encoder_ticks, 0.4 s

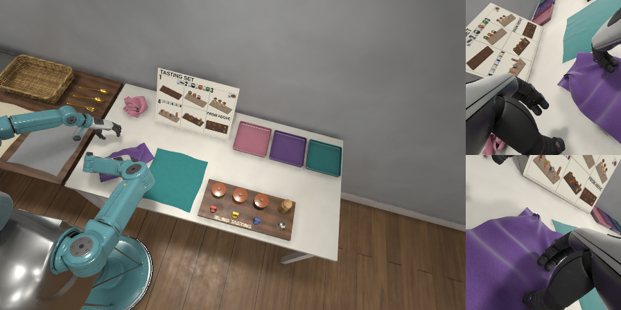R joints 77 9 -111 85 43 -91 134, 480 -81 835, 1 0 -100, 71 -70 1, 45, tips 15 17 124, 21 76 125, 4 77 125. L joints 87 14 -107 58 106 -34 -21, 597 27 913, 1 0 -100, -54 84 0, 50, tips 15 -14 124, 21 -79 125, 4 -79 126. Torso joints 355. Base. Camera 36 -581 2051, 46 0 -89, 18 -98 10
2923,2156,788,3019,2540,1017,3569,45,15,17,124,21,76,125,4,77,125,3035,2207,831,2709,3258,1665,1806,50,15,-14,124,21,-79,125,4,-79,126,355,0,0,2048

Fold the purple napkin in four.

2920,2153,786,3014,2538,1017,3570,14,17,38,121,21,62,123,4,68,124,3036,2208,830,2711,3257,1666,1808,50,15,-14,124,21,-79,125,4,-79,125,355,0,0,2048
